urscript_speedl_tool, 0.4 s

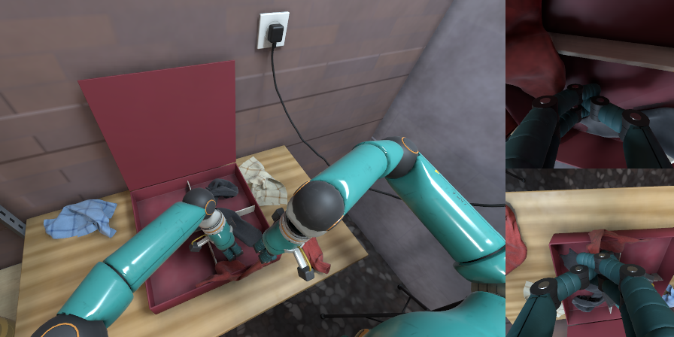R 79 525 215, -17 98 10, -89 -11 -45, 0, tips 0 4 141, 12 -6 141, -12 -2 143. L 7 685 279, 37 93 -6, -40 22 89, 0, tips 0 -3 141, 12 4 142, -12 3 144. Base. Camera 1447, 6 75 65, 100 -8 0

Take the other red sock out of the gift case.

speedl(in_tool([-0.001, 0.001, -0.013, 0.00, 0.00, 0.00]), a=5) # right
rq_move(255) # right
set_thumb([0.000, 0.000, 0.000]) # right
set_index([0.000, 0.000, 0.000]) # right
set_middle([0.000, 0.000, 0.000]) # right
speedl(in_tool([0.000, 0.000, 0.000, 0.00, 0.00, 0.00]), a=5) # left
rq_move(255) # left
set_thumb([0.000, 0.000, 0.000]) # left
set_index([0.000, 0.000, 0.000]) # left
set_middle([0.000, 0.000, 0.000]) # left
set_base([0.000, 0.000, 0.000])
